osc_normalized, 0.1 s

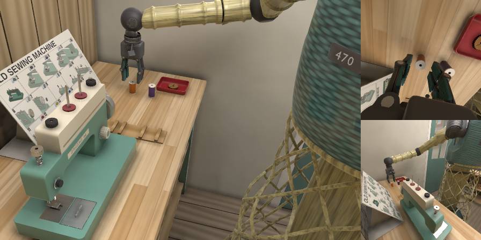R 239 -824 80, 0 0 -100, -77 64 0, 50. Base. Camera 634 264 694, -41 -70 -58, -89 45 9

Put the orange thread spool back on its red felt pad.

[-0.001, 0.000, -0.024, 0.000, 0.000, 0.000, 0.11, 0.000, 0.000, 0.000]
